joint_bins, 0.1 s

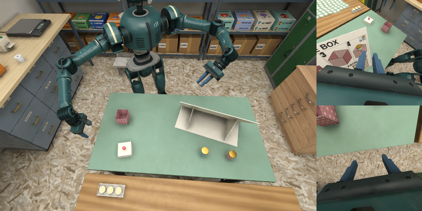R joints 68 77 -76 67 -86 80 -75, 428 -585 985, 4 8 -100, 89 -45 0, 72. L joints 92 41 -86 73 -47 69 -65, 562 116 1168, 1 -77 -64, -100 -1 -1, 20. Torso joints 493. Base. Camera 953 -346 1805, -49 23 -84, 46 89 -3

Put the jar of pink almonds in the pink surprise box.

128 128 128 128 128 128 128 168 128 128 128 128 128 128 128 47 128 147 139 138
